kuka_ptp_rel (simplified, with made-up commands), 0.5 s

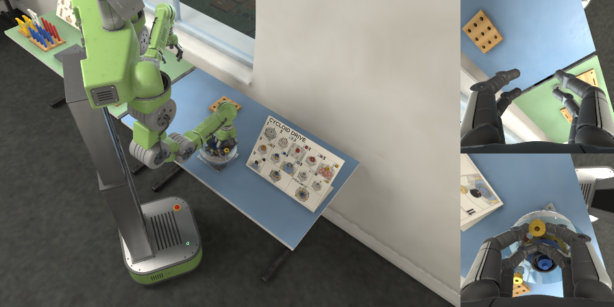R joints -33 -15 52 53 145 110 -3, 413 18 144, 0 0 -100, -100 -1 0, 20, tips 18 -18 146, 18 18 146, -18 6 142, -18 -6 142. L joints 58 -27 86 57 113 156 51, 281 519 349, 1 0 -100, -100 6 -1, 56, tips 19 36 146, 18 -36 146, -18 -36 146, -18 36 146. Torso joints 847. Base. Camera 17 -1002 1462, 24 58 -78, 94 -34 4

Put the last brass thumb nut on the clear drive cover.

R: PTP_REL {A1 2.07, A2 4.39, A3 -7.25, A4 4.60, A5 -1.89, A6 2.82, A7 57.28}
R: GRIP(4.7)
L: PTP_REL {A1 0.08, A2 -0.11, A3 0.06, A4 0.07, A5 0.03, A6 0.00, A7 -0.07}
L: GRIP(56.1)
